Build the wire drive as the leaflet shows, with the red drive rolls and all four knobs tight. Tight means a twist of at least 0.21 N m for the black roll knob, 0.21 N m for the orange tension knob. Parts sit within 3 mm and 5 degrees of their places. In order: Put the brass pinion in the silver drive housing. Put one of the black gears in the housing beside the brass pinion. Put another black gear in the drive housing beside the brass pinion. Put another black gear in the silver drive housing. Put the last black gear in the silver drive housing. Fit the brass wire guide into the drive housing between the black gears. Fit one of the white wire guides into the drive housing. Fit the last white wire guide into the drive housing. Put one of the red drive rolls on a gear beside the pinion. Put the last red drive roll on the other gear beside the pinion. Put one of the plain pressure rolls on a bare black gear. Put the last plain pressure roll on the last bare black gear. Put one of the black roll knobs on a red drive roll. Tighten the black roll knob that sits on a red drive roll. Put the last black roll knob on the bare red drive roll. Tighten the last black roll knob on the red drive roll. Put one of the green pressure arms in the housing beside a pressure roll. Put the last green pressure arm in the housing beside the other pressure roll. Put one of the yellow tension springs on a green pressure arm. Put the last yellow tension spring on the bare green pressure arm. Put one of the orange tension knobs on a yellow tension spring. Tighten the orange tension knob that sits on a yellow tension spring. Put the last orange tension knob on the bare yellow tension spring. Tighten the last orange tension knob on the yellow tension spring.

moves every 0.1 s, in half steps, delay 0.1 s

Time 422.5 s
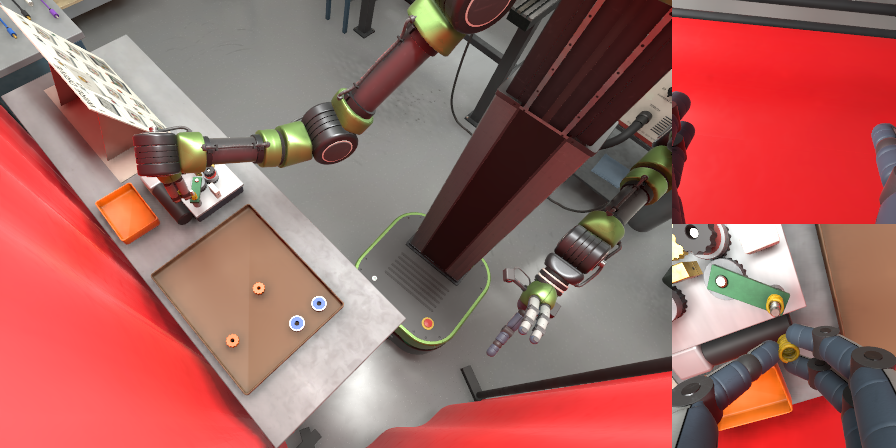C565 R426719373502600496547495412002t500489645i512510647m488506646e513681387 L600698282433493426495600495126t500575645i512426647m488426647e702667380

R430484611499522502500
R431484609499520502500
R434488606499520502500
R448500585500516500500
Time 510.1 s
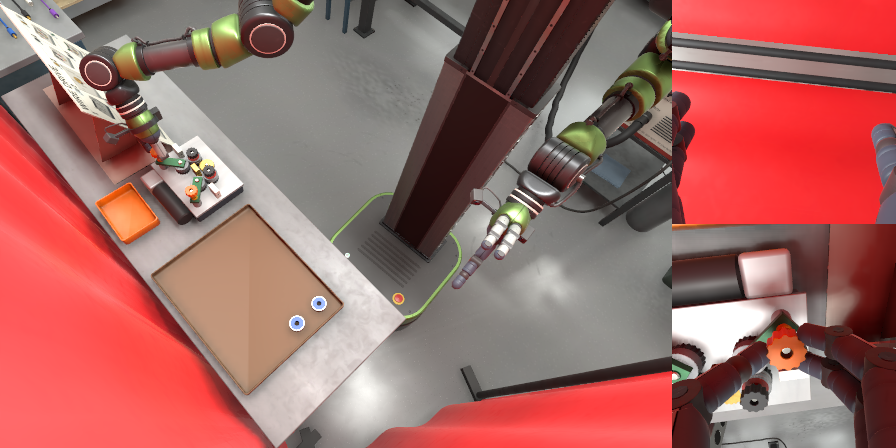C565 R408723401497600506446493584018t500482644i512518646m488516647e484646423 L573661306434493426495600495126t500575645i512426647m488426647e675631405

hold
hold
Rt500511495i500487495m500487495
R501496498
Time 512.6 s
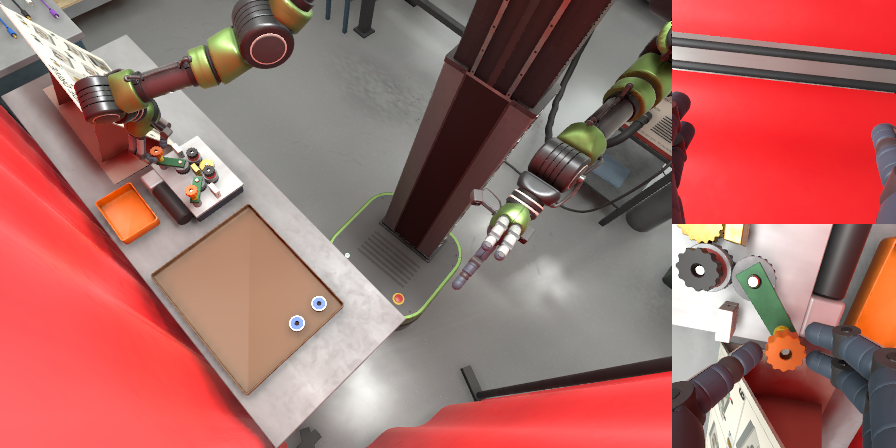C565 R407723401498600494462493408031t500475645i512524647m488523647e481642413 L573661306434493426495600495126t500575645i512426647m488426647e675631405

hold
hold
hold
Rt500504500i500495500m500495500
Rt500505500i500494500m500494500
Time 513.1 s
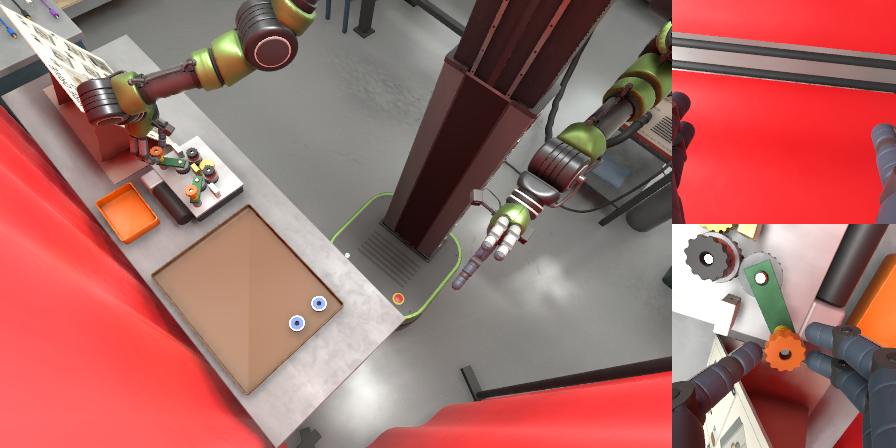C565 R407723401498600494465494407031t500476645i512523647m488523647e482642413 L573661306434493426495600495126t500575645i512426647m488426647e675631405

Ri500494500m500494500
Rt500505500i500494500m500494500
Rt500499500i500494500m500494500
Rt500501499i500499499m500498499
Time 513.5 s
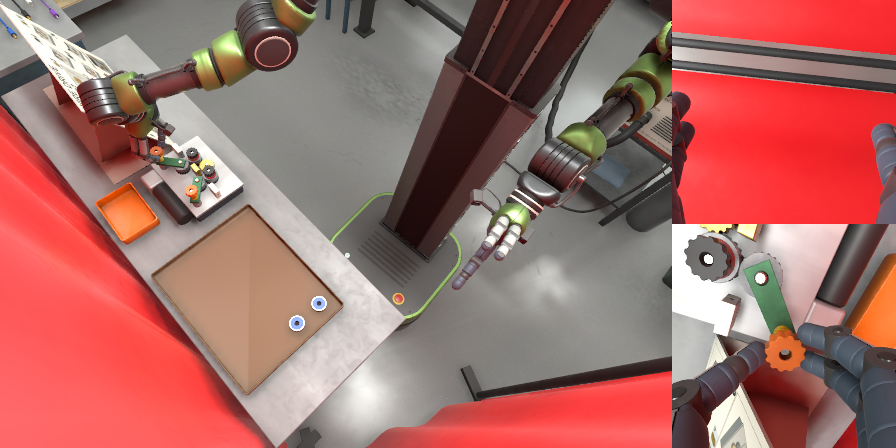C565 R407723401498600494465493407021t500479646i512516648m488517648e482642413 L573661306434493426495600495126t500575645i512426647m488426647e675631405

Rt500506498i500495498m500495498
Rt500513495i500492496m500491496
R504498501500504500500t500517494i500489496m500488495
R504498499500530500500t500515494
R504496499498562499500
R505496498500594500500t500514495
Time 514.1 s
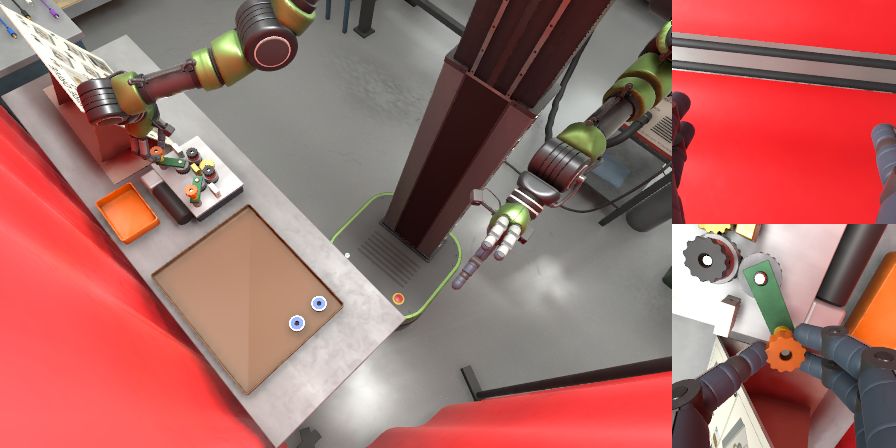C565 R407723401497600494457493410017t500482645i512515646m488516647e480641413 L573661306434493426495600495126t500575645i512426647m488426647e675631405

R505496498500614500500
R505496498500624500500
R505496498500628500500
R503496497498628499500
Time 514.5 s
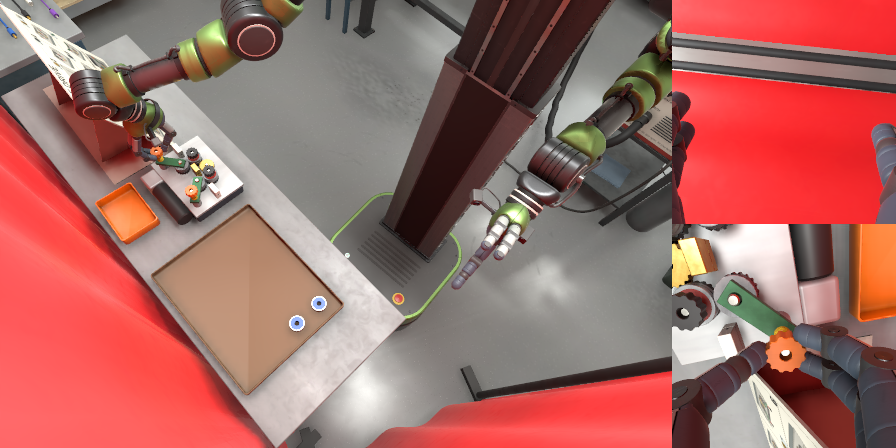C565 R407723401494600497415493448017t500482645i512515646m488516647e475636414 L573661306433493426495600495126t500575645i512426647m488426647e675631405

R503496497498628499500
R503496497498628499500
R503496497500628500500
R503496497500628500500
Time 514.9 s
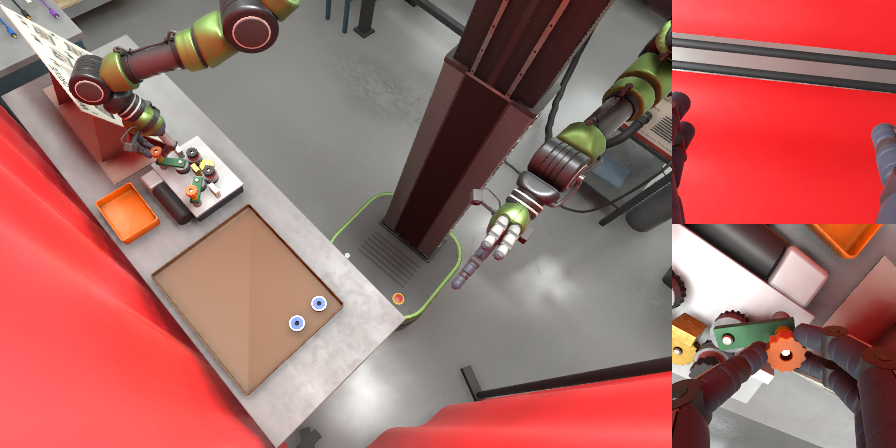C565 R407723401493600503405493531017t500482645i512515646m488517647e476638420 L573661306434493426495600495126t500575645i512426647m488426647e675631405

R503498497498626499500
R503496497497614501500
R503496497497596501500
R503496497500562500500
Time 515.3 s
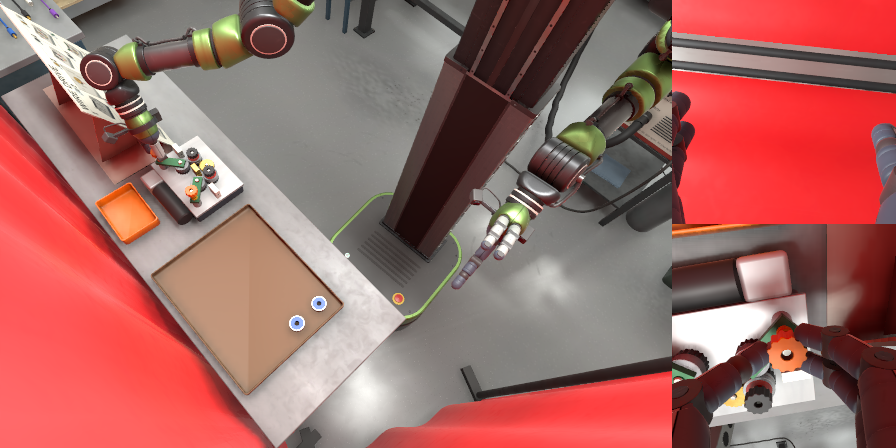C565 R407723400497600506449493586017t500483644i512516647m488517647e484646424 L573661306434493426495600495126t500575645i512426647m488426647e675631405

Rt500512496i500488496m500486495
hold
R504496499499502502500
hold
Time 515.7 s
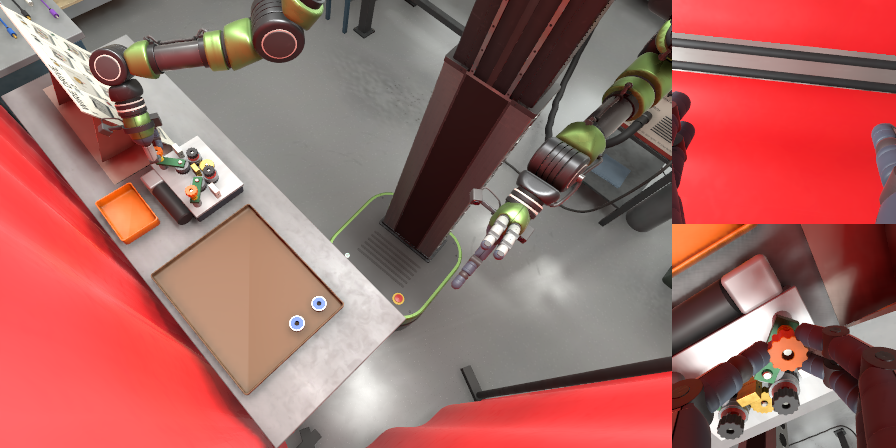C565 R407723400498600507467493594017t500483645i512516647m488517647e486647424 L573661306434493426495600495126t500575645i512426647m488426647e675631405

hold
R504498499500494500500t500509496i500490496m500489496
R504498499500490500500t500503499i500497499m500496499
R504498499500488500500t500499500i500501500m500501500
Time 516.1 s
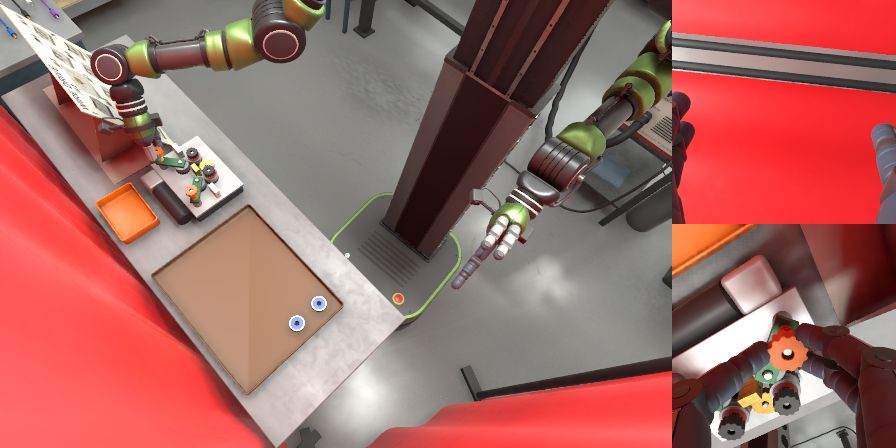C565 R407723400498600506467494594017t500483645i512517647m488518647e486647424 L573661306434493426495600495126t500575645i512426647m488426647e675631405

R504498499502482501500t500498500i500502500m500502500
R504498499502458501500t500497500i500503500m500503500
R504498501502428501500t500495500i500503500m500504500
R504498501500398500500i500505499m500504499
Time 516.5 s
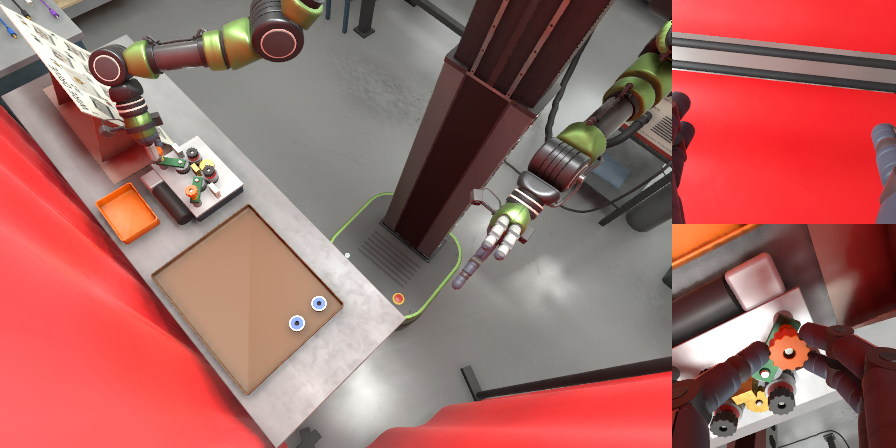C565 R408723400497600506453493588023t500480645i512520647m488521647e483645423 L573661306434493426495600495126t500575645i512426647m488426647e675631405

R504498501500378500500t500496500m500504499
R504498501500368500500i500502500m500501500
R505496504501366498500
R505496504501366498500m500499500
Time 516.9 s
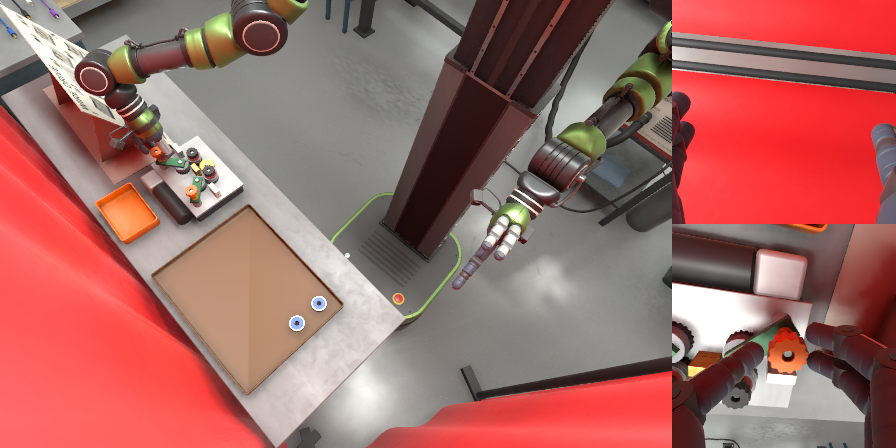C565 R407724400493600502407492535031t500476645i512524647m488524647e475638419 L573661306434493426495600495126t500575645i512426647m488426647e675631405

R505496504501364498500t500500501
R503496503500364500500
R504496501502364501500
R502496501502366501500
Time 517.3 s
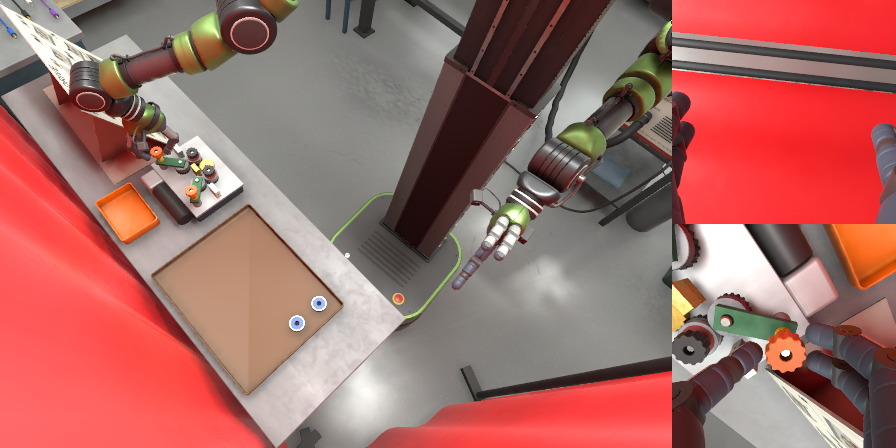C565 R407723401493600497406493466031t500476646i512524647m488523647e473635415 L573661306434493426495600495126t500575645i512426647m488426647e675631405

R502498501502368501500
R501498503502378501500
R501498503502398501500
R502498501502434501500
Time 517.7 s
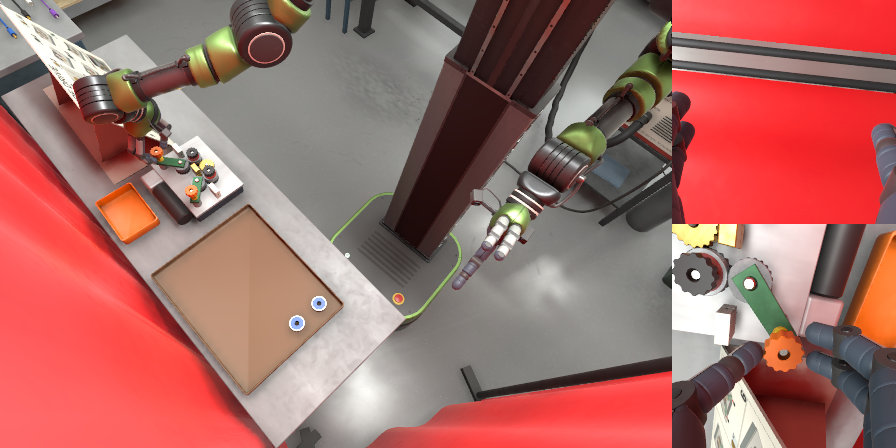C565 R407723401498600493465493407031t500476646i512524647m488523647e482643413 L573661306434493426495600495126t500575645i512426647m488426647e675631405

hold
R504498501499490502500
hold
hold
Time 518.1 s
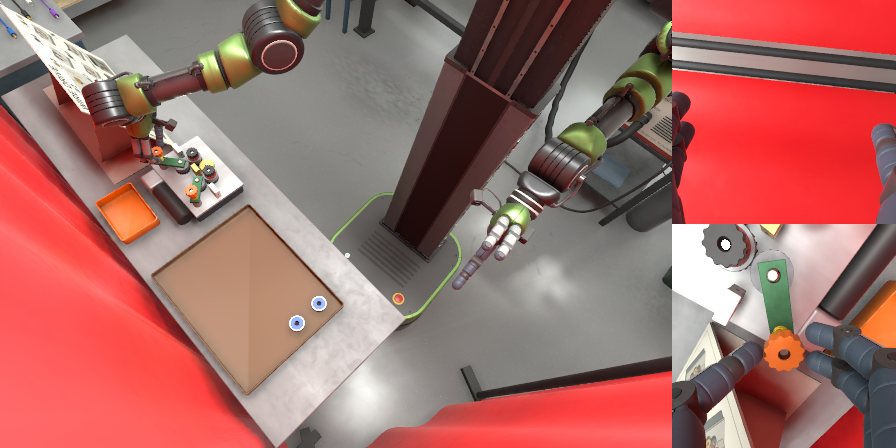C565 R407723401499600493486493401031t500476646i512524647m488523647e485645413 L573661306434493426495600495126t500575645i512426647m488426647e675631405

R502498501500500500500
hold
hold
Rt500505500i500495500m500496500
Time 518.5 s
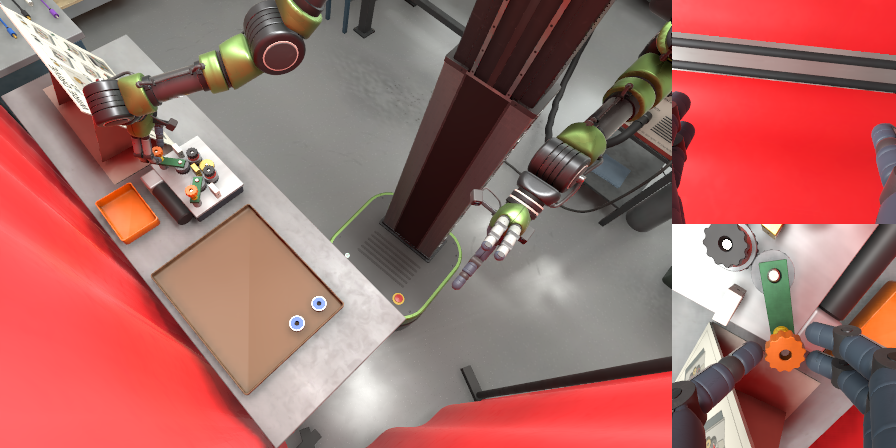C565 R407723401499600493486493401031t500476646i512524647m488523647e485645413 L573661306434493426495600495126t500575645i512426647m488426647e675631405

Rt500506500i500494500m500495500
Rt500506500i500494500
Rt500501500i500494500m500495500
Ri500494499m500495500
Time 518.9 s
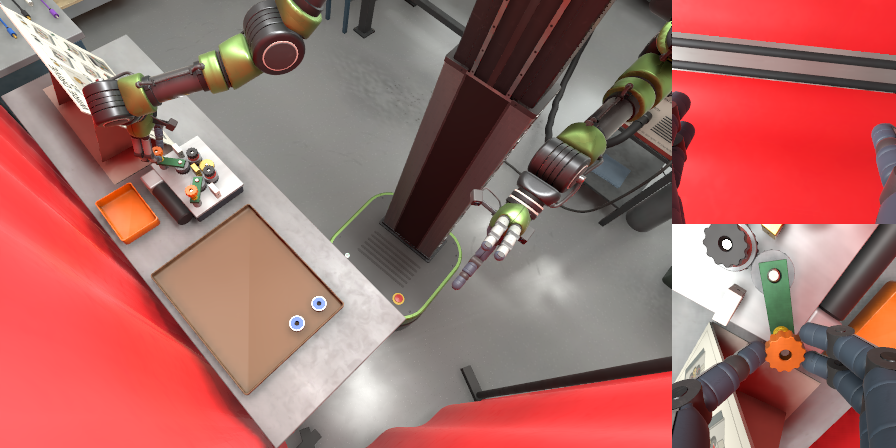C565 R407723401499600493486493401022t500480646i512518647m488519647e485645413 L573661306434493426495600495126t500575645i512426647m488426647e675631405

Ri500494500m500500499
Rt500507498i500496499m500496499
Rt500518493i500490496m500489496
Rt500523490i500486493m500484494
Rt500521491
R503496499500506500500i500486494
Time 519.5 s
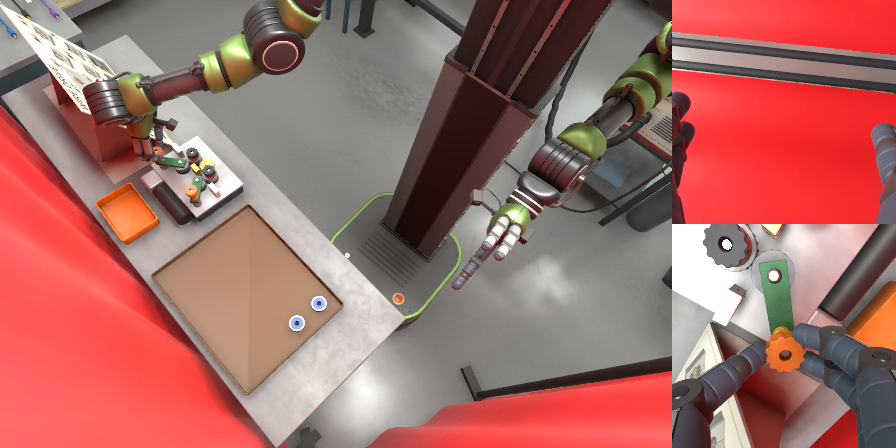C565 R407723401499600493486493401017t500482645i512515646m488518646e485645413 L573661306434493426495600495126t500575645i512426647m488426647e675631405

R503496499500536500500
R503496499500570500500
R503496499500596500500t500521491i500485494m500483494
R503496497500606500500t500523489i500483493m500481493
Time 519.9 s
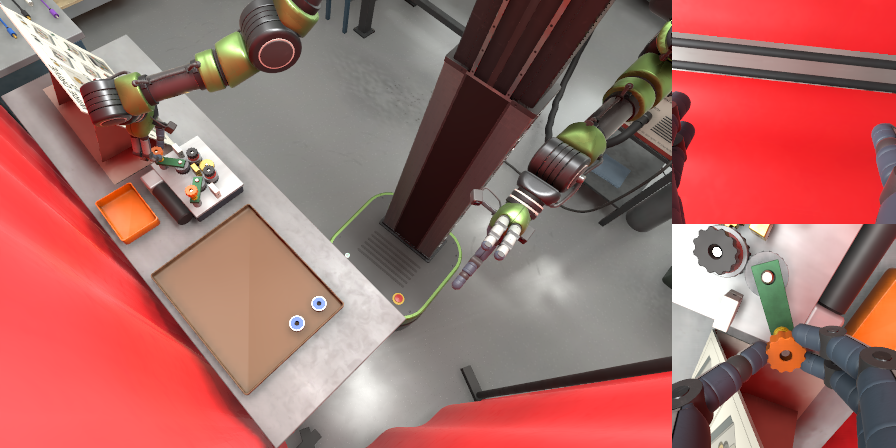C565 R407723401498600493462493408017t500482645i512514646m488518646e480641413 L573661306434493426495600495126t500575645i512426647m488426647e675631405

R503496497500602500500t500526488i500481492m500479492
R504496499500592500500t500527486i500481491m500479491
R504496499500582500500t500527487
R504496499500578500500
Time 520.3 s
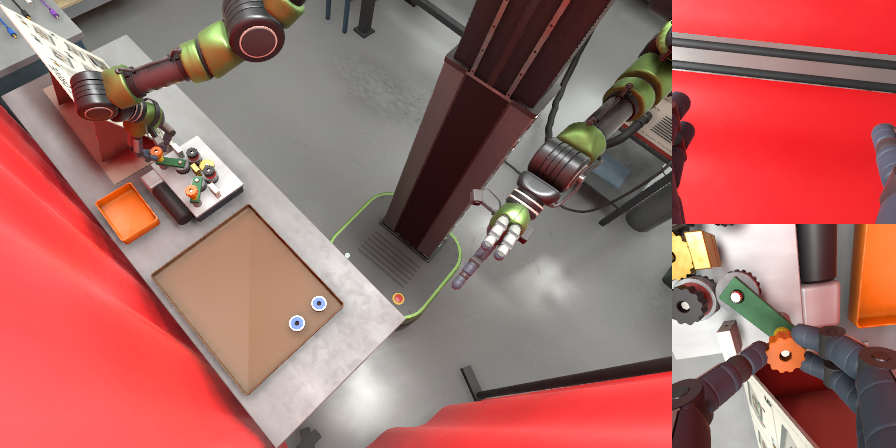C565 R408723401494600496417493444016t500483645i512514646m488517646e475636414 L573661306434493426495600495126t500575645i512426647m488426647e675631405

R503496497500574500500
R504496499499568497500
R504496499498546499500
R504496499498524499500
